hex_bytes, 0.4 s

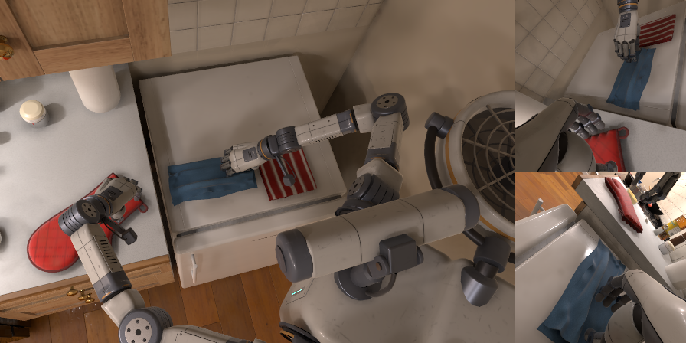R 112 1217 488, -8 99 15, -96 -3 -28, 41, tips 15 20 124, 21 76 125, 4 77 125, -13 74 122, -27 76 109. L -177 1097 324, 0 100 -1, -44 -1 -90, 48, tips 15 -16 124, 21 -78 125, 4 -79 126, -13 -79 121, -28 -81 109. Camera 1252, 13 92 37, 99 -14 0

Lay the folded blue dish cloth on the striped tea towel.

7B09BD7338048D08249457FD79A81780081980D8007EC7FA8008218017FF812800800800800800800800802800800800800800800800800800800800800800800800
